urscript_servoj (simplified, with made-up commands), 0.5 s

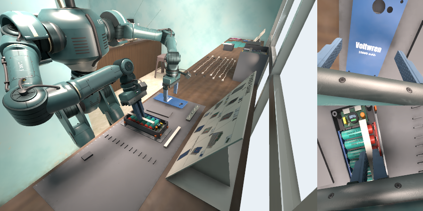R joints 67 28 -82 116 -129 94 84, 425 -60 75, 34 0 -94, 0 -100 0, 11. L joints 76 51 -91 109 -103 81 57, 424 216 43, 0 0 -100, -4 -100 0, 100. Torso joints 431. Base. Camera 754 -465 462, -43 72 -54, 85 52 2
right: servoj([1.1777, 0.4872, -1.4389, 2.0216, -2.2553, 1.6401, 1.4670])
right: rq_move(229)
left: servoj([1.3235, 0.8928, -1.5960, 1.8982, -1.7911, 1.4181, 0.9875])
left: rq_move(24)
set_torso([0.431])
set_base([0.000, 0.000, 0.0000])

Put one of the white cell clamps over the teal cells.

right: servoj([1.1454, 0.4825, -1.4662, 2.0015, -2.2990, 1.6096, 1.4729])
right: rq_move(237)
